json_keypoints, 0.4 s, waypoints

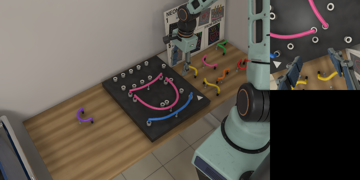R 440 -198 881, 0 1 -100, 98 -22 0, 66. Base. Camera -51 547 1695, 48 -46 -75, -69 -72 0
{"arm": {"points": [439.0, -198.8, 1001.2, 397.4, -188.8, 881.1, 481.7, -207.6, 881.3]}, "base": [0.0, 0.0, 0.000]}

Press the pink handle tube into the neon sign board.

{"arm": {"points": [421.8, -285.1, 999.0, 371.3, -273.2, 879.2, 471.8, -296.8, 878.9]}, "base": [0.1, 0.0, 0.000]}
